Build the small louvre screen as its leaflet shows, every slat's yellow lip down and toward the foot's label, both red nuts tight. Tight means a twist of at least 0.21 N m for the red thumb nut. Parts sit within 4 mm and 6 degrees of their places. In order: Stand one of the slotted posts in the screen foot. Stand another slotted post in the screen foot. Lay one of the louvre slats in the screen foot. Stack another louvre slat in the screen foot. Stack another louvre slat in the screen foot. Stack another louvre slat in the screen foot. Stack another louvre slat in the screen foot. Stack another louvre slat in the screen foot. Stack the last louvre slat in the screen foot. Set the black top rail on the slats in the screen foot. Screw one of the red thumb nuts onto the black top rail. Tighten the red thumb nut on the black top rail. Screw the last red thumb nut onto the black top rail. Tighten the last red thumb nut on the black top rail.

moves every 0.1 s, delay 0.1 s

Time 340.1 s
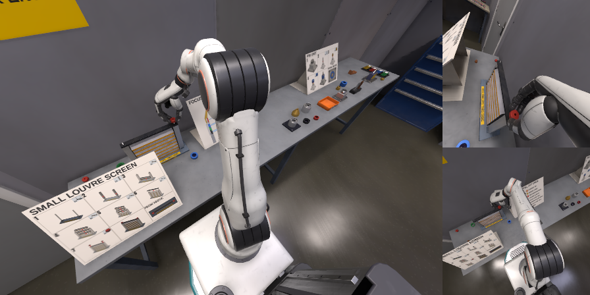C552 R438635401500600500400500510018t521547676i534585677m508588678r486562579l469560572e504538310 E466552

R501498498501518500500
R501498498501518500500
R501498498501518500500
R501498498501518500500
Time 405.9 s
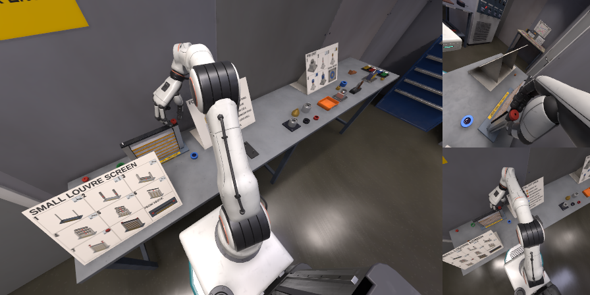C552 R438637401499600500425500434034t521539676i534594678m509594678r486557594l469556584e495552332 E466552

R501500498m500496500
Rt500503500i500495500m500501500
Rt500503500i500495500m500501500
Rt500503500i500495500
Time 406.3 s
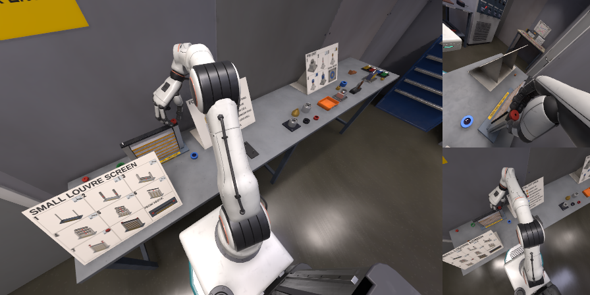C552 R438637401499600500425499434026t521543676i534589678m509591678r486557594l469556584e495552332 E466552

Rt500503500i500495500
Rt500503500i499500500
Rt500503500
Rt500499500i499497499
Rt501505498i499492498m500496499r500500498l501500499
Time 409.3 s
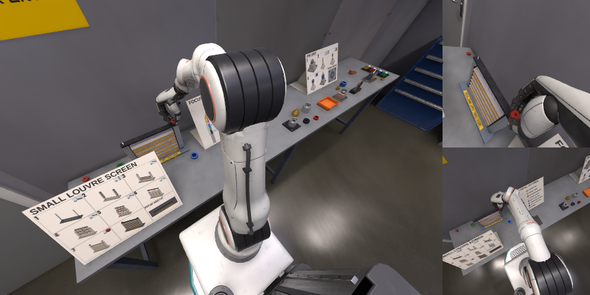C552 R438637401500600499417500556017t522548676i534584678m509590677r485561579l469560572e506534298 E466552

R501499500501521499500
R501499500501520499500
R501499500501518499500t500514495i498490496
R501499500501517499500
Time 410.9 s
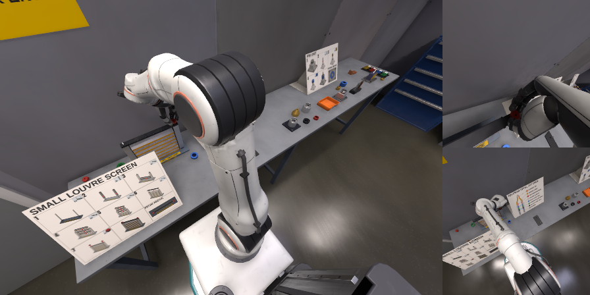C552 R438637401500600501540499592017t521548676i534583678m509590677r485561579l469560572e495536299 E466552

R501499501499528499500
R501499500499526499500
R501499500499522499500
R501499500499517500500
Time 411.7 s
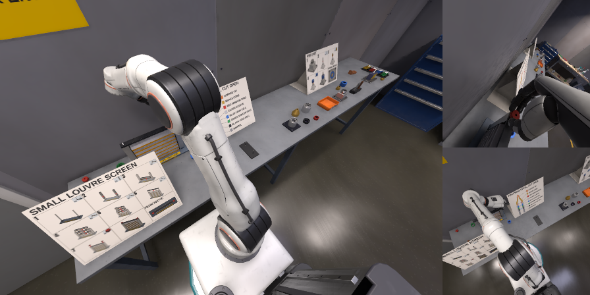C552 R438637401500600500582500557017t520548676i534583678m509590677r485561579l469560572e484543309 E466552

Ri498491497
hold
Rt502509498i499494498m500497499
Rt500501500i500499500m500499500
Rt500499500i500501500m500501500
Rt500499500i500502500m500502500
Rt500498500i499502500m500502500
Rt500498500i499503500m500503500
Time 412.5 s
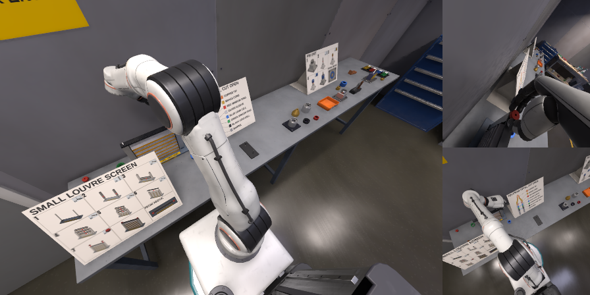C552 R438637401501600500582500557021t521546676i534585678m509592677r485561579l469560572e484543309 E466552

Rt500494500i500509500m500505500r500498503l501498503
Rt501495500i500510499m500504500r500499505l500498504
Rt501496500i500507499m500501500r501496506l501497508
Ri500501500m500498500r500498508l500499505
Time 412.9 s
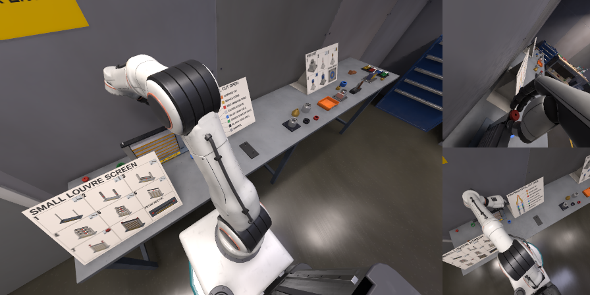C552 R438637401501600500582500557033t521541676i533593678m509597677r486559583l469558575e484543309 E466552

R501499500500499500500m500497500l500501504
R501499500500497500500r500501505l501500502
R501498499500494500500r500500503l501500502
R501498499500489500500r500500503
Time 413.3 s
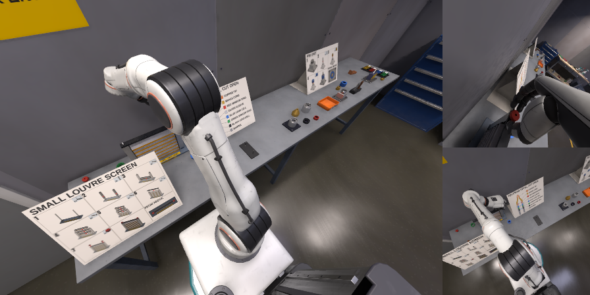C552 R438637401501600500581500558034t521539676i533594678m509594677r486557591l469557581e484543309 E466552

R501499499500484500500l500499502
R502499499500478500500
R502499499500474500500
R502498498500471501500l501499501
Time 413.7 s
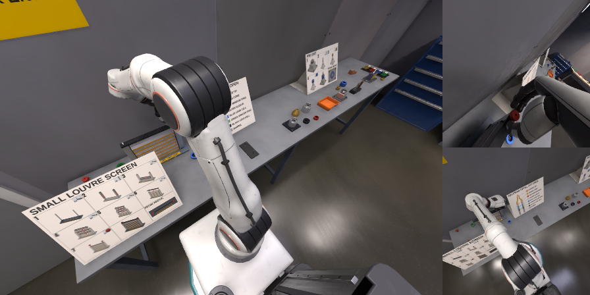C552 R439637402502600499560500580033t521539676i533594678m509594677r486557594l469556584e491538302 E466552

R502498498501468501500
R502498498501467501500
R502499498500468501500
R503499498500467501500
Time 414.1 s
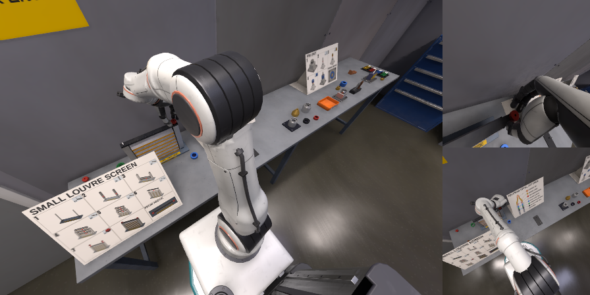C552 R438637402502600500516500599033t521539676i533594678m509594677r486557594l470555585e501534295 E466552

R503498498500469502500
R502498499501475502500
R502498500501479502500
R502498499500480501500
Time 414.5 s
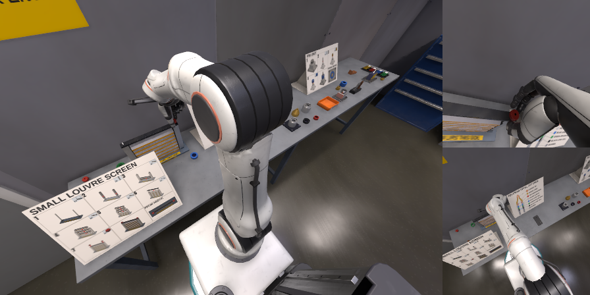C552 R438637401502600500473500596033t521539676i533594678m509594677r486557594l470555585e506533292 E466552

R502498500500481501500
R501499500500482501500
R501499500500483501500
R501498500500482501500
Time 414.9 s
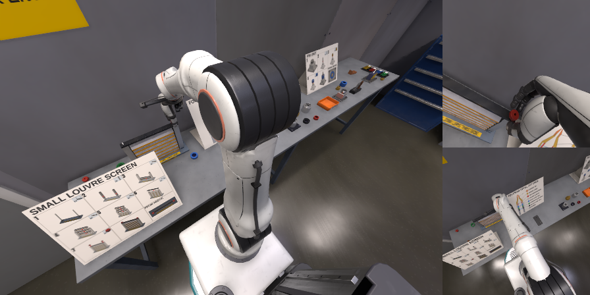C552 R439637401502600501450500586033t521539676i533594678m509594677r486557594l470555585e507533292 E466552

R502499499499482501500
R501499499499481501500
R501499499499480501500
R501499500499478501500
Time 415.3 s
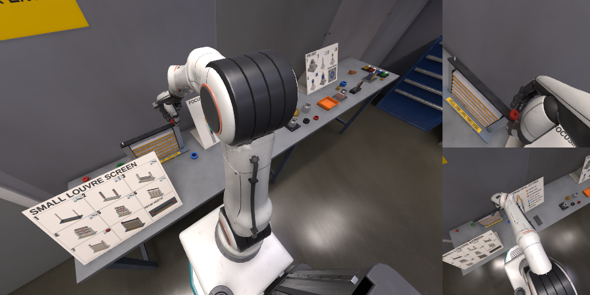C552 R439637401502600501427500569033t521539676i533594678m509594677r486557594l470555585e507533295 E466552

R501500500499475501500
R501499500500472502500
R502499500499469501500
R502499500499468501500
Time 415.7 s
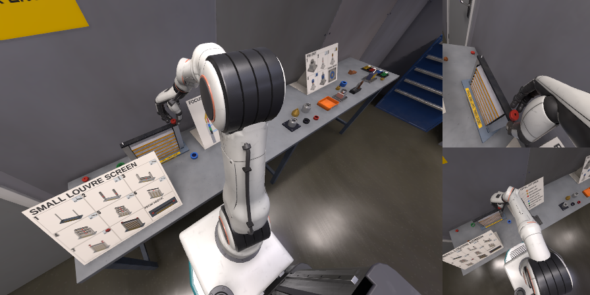C552 R438637401501600502407500536033t521539676i533594678m509594677r486557594l470555585e506535303 E466552

R501500501498467501500
R501499500498467500500
R501499500498467500500
R501499500498469500500
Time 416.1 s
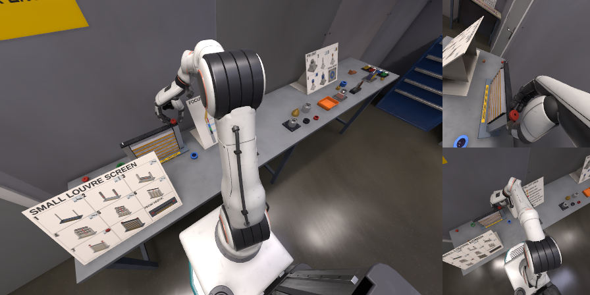C552 R438637401499600502402500481033t521539676i533594678m509594677r486557594l470555585e501543319 E466552

R501500501498472499500
R501500500499476499500
R501500499499480500500
R500500499498486500500
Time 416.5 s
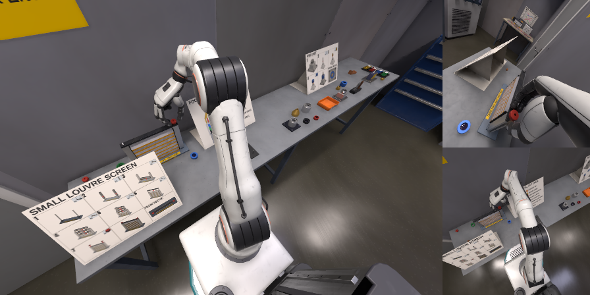C552 R438637401499600502416500446033t521539676i533594678m509594677r486557594l470555585e498548327 E466552

R500500499499491499500
R500500499499495499500
hold
hold
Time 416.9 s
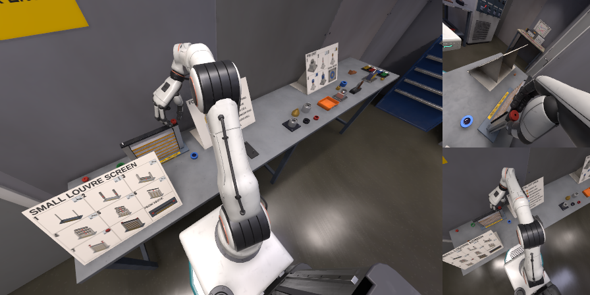C552 R438637401499600501425500434033t521539676i533594678m509594677r486557594l470555585e495552332 E466552

R501499499
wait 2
Rt500503500i500495500m500496500
hold
Rt500503501i500495500m500496501
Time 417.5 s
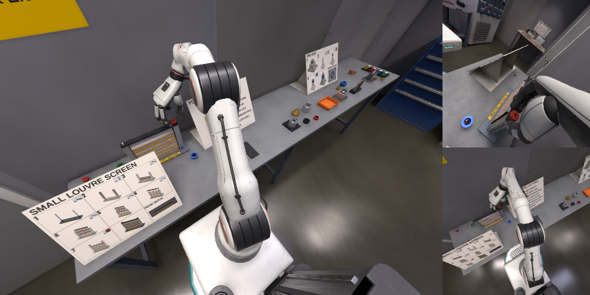C552 R438637401499600500425499434028t521542676i533590678m509591678r486557594l470555585e495552332 E466552

Rt500503500i500495500m500501500
Rt500504500i500495500m500501500
Rt500505500i500494500
Ri500494500
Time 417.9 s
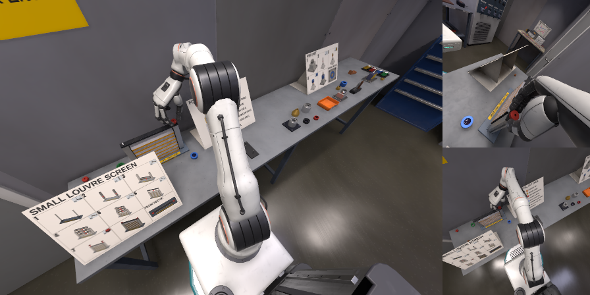C552 R438637401499600500425499434022t522546677i534585679m509592678r486557594l470555585e495552332 E466552

Rt500499500i500498500
Rt500505498i499497498m500497499r500500499l500501499
Rt501510497i499495498m500495498r500500496l501500496
Rt501512497i499494498m500494498l501501496
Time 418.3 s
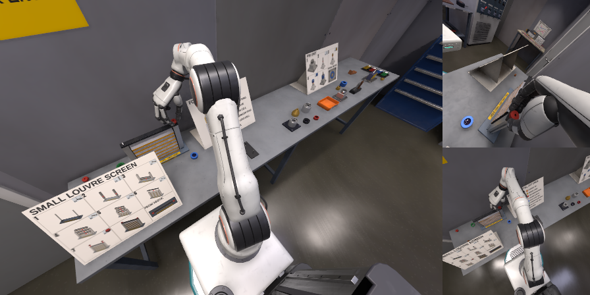C552 R438637401499600500425499434019t521547676i534584678m509591678r486557593l470556584e495552332 E466552

Ri499494498r500500496l501501496
Ri499493498r500500496l501501496
Rr500500496
Rr500501496l500501497
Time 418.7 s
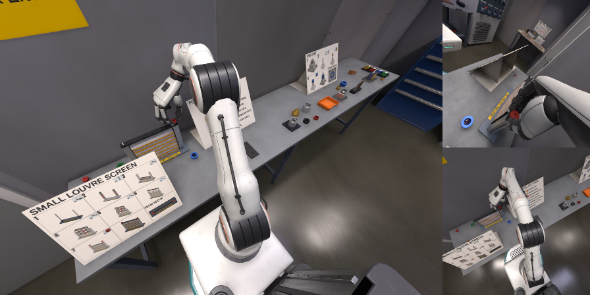C552 R438637401499600500425499434018t522548676i534583678m509590677r486557587l470557578e495552332 E466552

Rt501511497r500501496l500501497
hold
Ri498494498r500501496l500501497
hold
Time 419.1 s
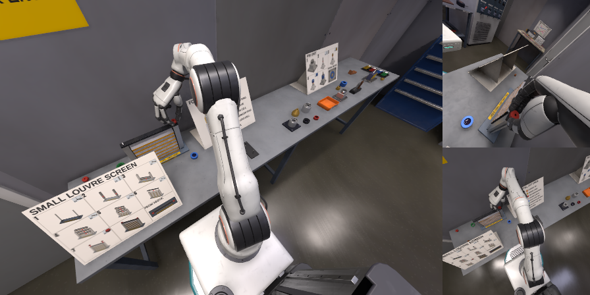C552 R438637401499600500425499434018t522548676i534583678m509590677r486558582l470558574e495552332 E466552

R501499499500501500500
R501499500500504500500r499502499l500501499
R501499500500508500500
R501499499501513500500
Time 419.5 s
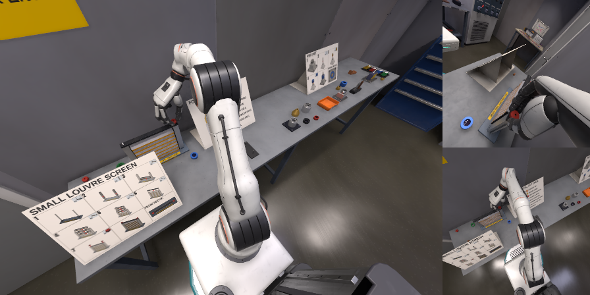C552 R438637401499600500422499437018t521548676i534583678m509590678r486559580l469559573e496552331 E466552

R501499499501519500500t502512497i499493498m499494498r500502499
R501499499501524500500t502514496i499492497m499493498
R501499499501527501500t502516495i498491497m500492497
R501499499501528501500m500492497
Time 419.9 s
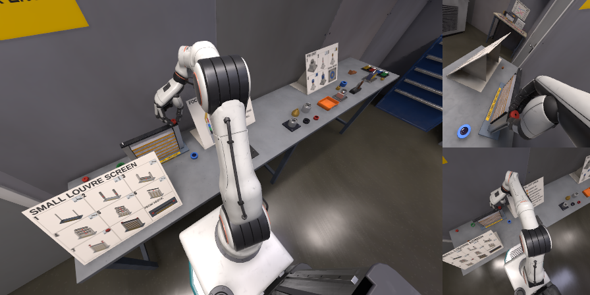C552 R438637401500600500407500464017t522548676i534583678m508590678r486561579l469560572e499546325 E466552

R501499499501529500500
R500499499501529500500
R501499499502529500500
R501499499502529500500
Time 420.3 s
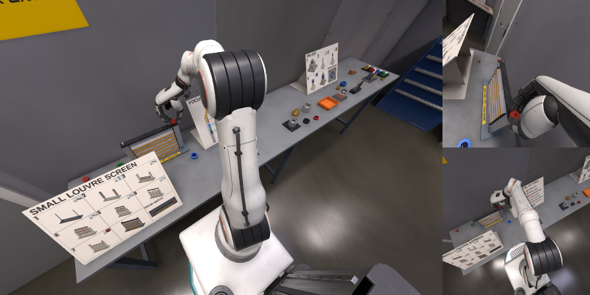C552 R438637401500600499400500508017t522548676i534583678m509590677r486561579l469560572e503539313 E466552

R501499500502529500500
R501499500502529500500
R501499500502528500500
R501499500502525500500
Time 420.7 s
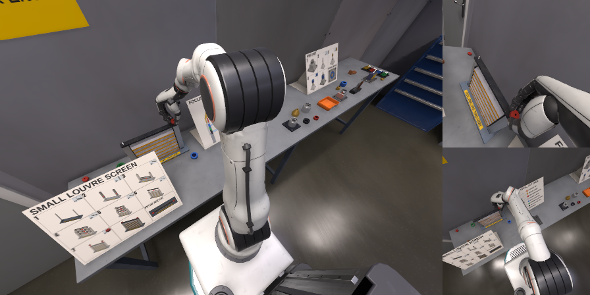C552 R438637401500600500417500555017t522549676i534583678m509590677r486561579l469560572e506534299 E466552

R501499500501522499500
R501499500501520499500
R501500501501519499500
R501500501501517499500
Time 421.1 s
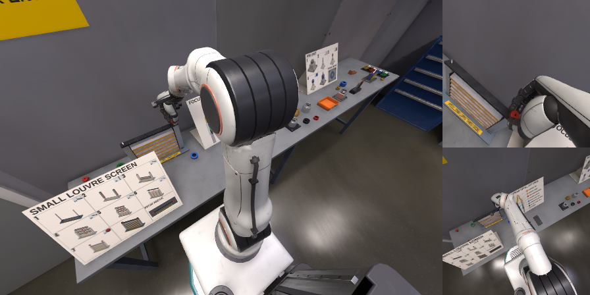C552 R438637401500600500439500579017t523548676i534583678m509590677r486561579l469560572e507533294 E466552

R501500501501517499500
R501500500500518499500
R501500501500518499500
R501500501500518499500t499515496
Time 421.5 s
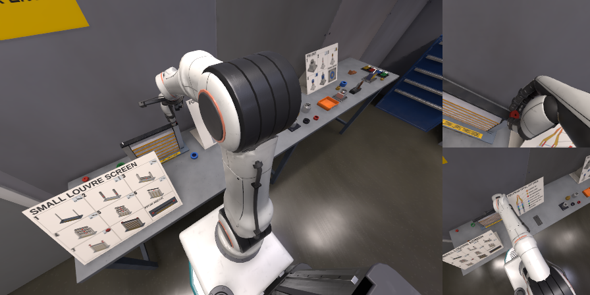C552 R438637401500600500462500592017t523548676i534583678m509589677r486561579l469560572e506533292 E466552

R501500500500520499500
R501500500500522499500
R501500501501525499500
R501500501501528499500
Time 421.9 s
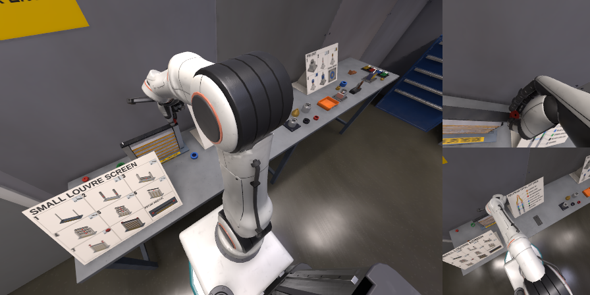C552 R438637401500600500495500600017t521548677i534582678m509589677r486561579l469560572e504533293 E466552

R501501501500528499500
R502501501500529499500
R502501501500529499500
R502501501499529499500t501517495m500494498
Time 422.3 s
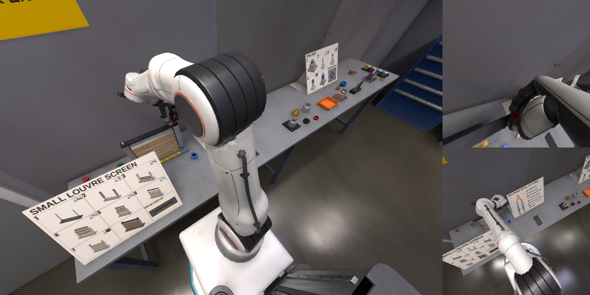C552 R438637402500600501539499592017t521547677i534582678m509589677r486561579l469560572e496536298 E466552

R502501500499528499500
R501501500499528499500
R501501500499525499500
R501501499499520499500
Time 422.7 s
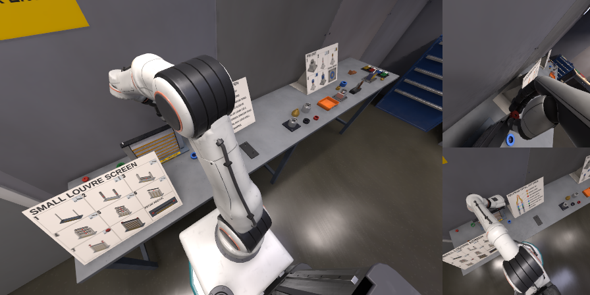C552 R438637401500600501570499572017t521548677i534582678m509590678r486561579l469560572e489539304 E466552

R501500499499514500500
R501500499499509500500
R502500499499505500500t503515495i499493497
Rt502511496i499495498m500495498
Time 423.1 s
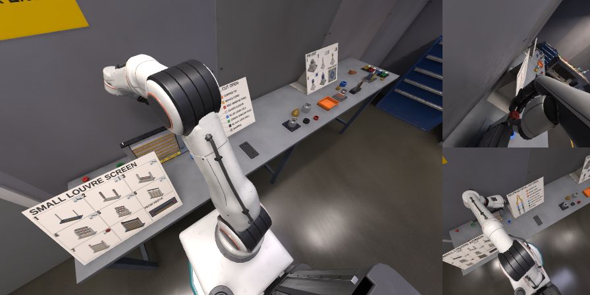C552 R438637401501600500582499557017t520548676i534582678m509590678r486561579l469560572e484543308 E466552

Rt502513496i499494498m500494498
Rt502515496i498492498m500493498
Rt502514496i498493498
Rt501506498i499497499m500497499
R501500499t500499500i500500499m500500499
